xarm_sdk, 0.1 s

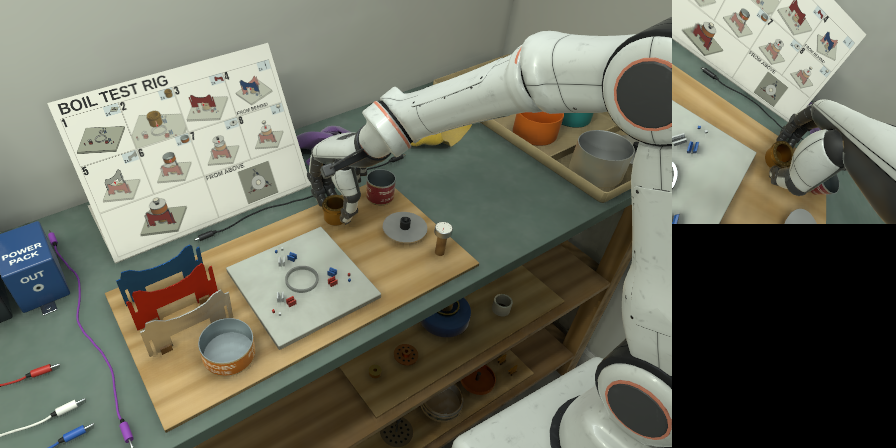R 659 103 904, 0 -1 -100, 100 6 0, 43, tips 22 35 176, 33 100 178, 9 99 177, -14 57 90, -30 56 82. Base. Camera -64 503 1629, 64 -35 -68, -49 -87 0
arm.set_servo_cartesian([659.0, 103.1, 903.5, 179.8, 0.4, 93.6])
arm.set_gripper_position(267)
arm.move_thumb(21.8, 35.5, 175.9)
arm.move_index(33.3, 100.1, 177.6)
arm.move_middle(8.6, 99.0, 176.9)
arm.move_ring(-14.1, 56.8, 90.2)
arm.move_little(-29.9, 55.6, 81.5)
base.move(0.0, 0.0, 0.0)

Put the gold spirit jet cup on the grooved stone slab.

arm.set_servo_cartesian([659.0, 103.2, 904.0, 179.8, 0.4, 93.6])
arm.set_gripper_position(163)
arm.move_thumb(22.2, 44.0, 174.3)
arm.move_index(32.7, 95.5, 176.9)
arm.move_middle(8.6, 94.8, 175.8)
arm.move_ring(-14.2, 56.8, 86.2)
arm.move_little(-28.9, 56.6, 77.5)
base.move(0.0, 0.2, 0.0)
